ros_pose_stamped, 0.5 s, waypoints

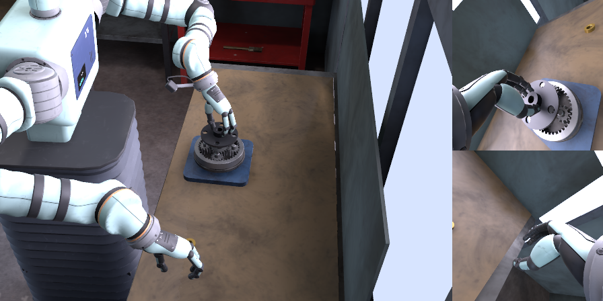R 365 -476 990, 0 0 -100, 99 -11 0, 41, tips 13 12 104, 20 66 105, 5 66 106. L 417 -40 978, 0 0 -100, -81 58 0, 25, tips 12 -20 104, 20 -57 105, 5 -57 105. Camera 484 -1050 1822, -4 74 -67, 100 5 0
right_pose: {position: {x: 0.3654, y: -0.4757, z: 0.9903}, orientation: {x: -0.744, y: -0.668, z: 0.000, w: 0.000}}
right_gripper: {position: 0.0410}
right_thumb: {thumb_x: 0.0127, thumb_y: 0.0125, thumb_z: 0.1045}
right_index: {index_x: 0.0204, index_y: 0.0662, index_z: 0.1054}
right_middle: {middle_x: 0.0053, middle_y: 0.0660, middle_z: 0.1055}
left_pose: {position: {x: 0.4168, y: -0.0397, z: 0.9779}, orientation: {x: 0.458, y: -0.889, z: 0.000, w: 0.000}}
left_gripper: {position: 0.0248}
left_thumb: {thumb_x: 0.0124, thumb_y: -0.0198, thumb_z: 0.1043}
left_index: {index_x: 0.0204, index_y: -0.0568, index_z: 0.1050}
left_middle: {middle_x: 0.0046, middle_y: -0.0574, middle_z: 0.1053}

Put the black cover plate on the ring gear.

right_pose: {position: {x: 0.3653, y: -0.4755, z: 0.9904}, orientation: {x: -0.744, y: -0.668, z: 0.000, w: 0.000}}
right_gripper: {position: 0.0411}
right_thumb: {thumb_x: 0.0125, thumb_y: 0.0124, thumb_z: 0.1045}
right_index: {index_x: 0.0201, index_y: 0.0665, index_z: 0.1053}
right_middle: {middle_x: 0.0053, middle_y: 0.0659, middle_z: 0.1055}
left_pose: {position: {x: 0.4159, y: -0.0393, z: 0.9742}, orientation: {x: 0.462, y: -0.887, z: 0.000, w: 0.000}}
left_gripper: {position: 0.0102}
left_thumb: {thumb_x: 0.0134, thumb_y: -0.0397, thumb_z: 0.0984}
left_index: {index_x: 0.0189, index_y: -0.0475, index_z: 0.1025}
left_middle: {middle_x: 0.0046, middle_y: -0.0467, middle_z: 0.1014}
